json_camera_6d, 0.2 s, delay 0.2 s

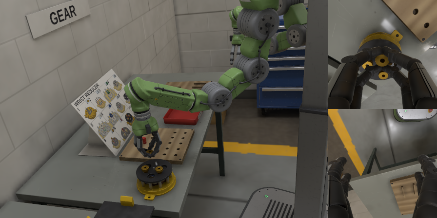R 441 -295 1860, 14 89 44, -54 44 -72, 126, tips 18 -74 147, 18 74 147, -18 74 147, -18 -74 147. L -54 161 1197, 14 89 44, 91 -29 29, 0, tips 19 5 146, 18 -7 145, -18 -6 146, -18 6 146. Base. Camera 761, -14 -89 -44
{"right": {"position": [0.441, -0.295, 1.860], "rotation": [0.833, 0.137, -0.536, -0.536, 0.440, -0.721], "gripper": 0.126, "thumb": [0.018, -0.074, 0.147], "index": [0.018, 0.074, 0.147], "middle": [-0.018, 0.074, 0.147], "ring": [-0.018, -0.074, 0.147]}, "left": {"position": [-0.054, 0.161, 1.197], "rotation": [-0.382, -0.364, 0.849, 0.914, -0.286, 0.289], "gripper": 0.000, "thumb": [0.019, 0.005, 0.146], "index": [0.018, -0.007, 0.145], "middle": [-0.018, -0.006, 0.146], "ring": [-0.018, 0.006, 0.146]}, "base": [0.000, 0.000, 0.000]}

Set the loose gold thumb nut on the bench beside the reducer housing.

{"right": {"position": [0.441, -0.295, 1.860], "rotation": [0.833, 0.138, -0.535, -0.536, 0.439, -0.721], "gripper": 0.126, "thumb": [0.018, -0.074, 0.147], "index": [0.018, 0.074, 0.147], "middle": [-0.018, 0.074, 0.147], "ring": [-0.018, -0.074, 0.147]}, "left": {"position": [-0.089, 0.153, 1.214], "rotation": [0.463, -0.448, 0.765, 0.877, 0.105, -0.469], "gripper": 0.000, "thumb": [0.018, -0.004, 0.142], "index": [0.018, 0.007, 0.139], "middle": [-0.018, 0.009, 0.138], "ring": [-0.018, -0.010, 0.138]}, "base": [0.000, 0.000, 0.000]}
